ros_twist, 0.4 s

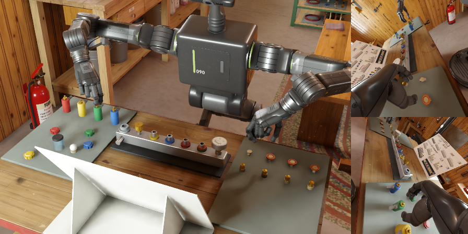R 435 -328 99, 0 1 -100, 65 76 1, 43, tips 15 18 124, 24 75 125, 6 75 125, -10 40 66, -22 39 59. L 436 288 97, 0 0 -100, -31 95 0, 42, tips 15 -18 124, 24 -75 125, 6 -75 125, -10 -40 66, -21 -39 60. Base. Camera 1540 442 896, -77 -32 -56, -38 92 0

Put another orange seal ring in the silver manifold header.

right_twist: {linear: {x: -0.001, y: 0.001, z: 0.001}, angular: {x: 0.00, y: 0.00, z: 0.00}}
right_gripper: {position: 0.043}
right_thumb: {thumb_x: 0.000, thumb_y: 0.000, thumb_z: 0.000}
right_index: {index_x: 0.000, index_y: 0.000, index_z: 0.000}
right_middle: {middle_x: 0.000, middle_y: 0.000, middle_z: 0.000}
right_ring: {ring_x: 0.000, ring_y: 0.000, ring_z: 0.000}
right_little: {little_x: 0.000, little_y: 0.000, little_z: 0.000}
left_twist: {linear: {x: -0.027, y: 0.059, z: -0.101}, angular: {x: -0.01, y: -0.01, z: -0.11}}
left_gripper: {position: 0.042}
left_thumb: {thumb_x: 0.000, thumb_y: 0.000, thumb_z: 0.000}
left_index: {index_x: 0.000, index_y: 0.000, index_z: 0.000}
left_middle: {middle_x: 0.000, middle_y: 0.000, middle_z: 0.000}
left_ring: {ring_x: 0.000, ring_y: 0.000, ring_z: 0.000}
left_little: {little_x: 0.000, little_y: 0.000, little_z: 0.000}
cmd_vel: {linear: {x: 0.000, y: 0.000}, angular: {z: 0.000}}
